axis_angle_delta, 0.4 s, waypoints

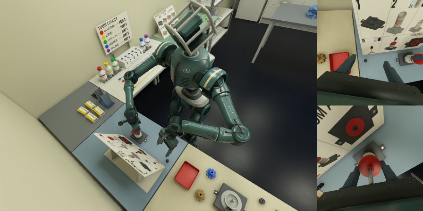R 517 -23 96, 1 -1 -100, -17 -99 1, 59. L 486 259 222, 43 -3 -90, -10 -100 -1, 80. Base. Camera 664 555 1060, -33 -53 -78, -78 62 -8

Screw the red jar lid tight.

right position: -0.1 -0.1 -0.2; rotation: -0.01 0.00 -1.00 37.8; gripper: 5.3
left position: 0.0 0.0 0.0; rotation: -0.04 0.04 1.00 0.5
base: 0.0 0.0 0.0
